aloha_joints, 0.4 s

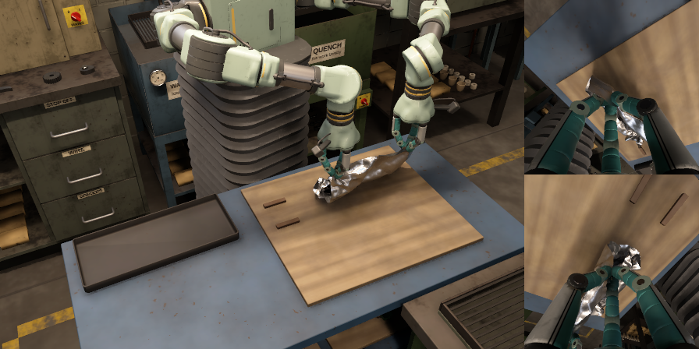R joints 104 16 -113 86 -99 86 50, 539 -60 124, 0 0 -100, -98 19 0, 0, tips 0 -7 149, 5 5 150, -5 4 147. L joints 93 27 -95 83 -120 105 11, 567 151 126, 0 1 -100, 98 -19 0, 0, tips 0 8 148, 4 -5 148, -5 -4 149. Torso joints 379. Camera 1253 -711 921, -65 40 -64, 55 83 -4
[1.629, 0.480, -1.662, 1.445, -2.100, 1.834, 0.195, 0.00, 0.000, 0.008, 0.148, 0.004, -0.005, 0.148, -0.005, -0.004, 0.149, 1.819, 0.275, -1.979, 1.493, -1.731, 1.492, 0.881, 0.00, 0.000, -0.007, 0.149, 0.005, 0.005, 0.150, -0.005, 0.004, 0.147, 0.379]

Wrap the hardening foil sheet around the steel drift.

[1.628, 0.479, -1.662, 1.446, -2.100, 1.834, 0.197, 0.30, 0.000, -0.022, 0.128, -0.029, 0.017, 0.116, 0.029, 0.017, 0.116, 1.818, 0.275, -1.979, 1.492, -1.731, 1.492, 0.880, 0.32, 0.000, 0.024, 0.127, -0.031, -0.018, 0.114, 0.027, -0.016, 0.117, 0.379]
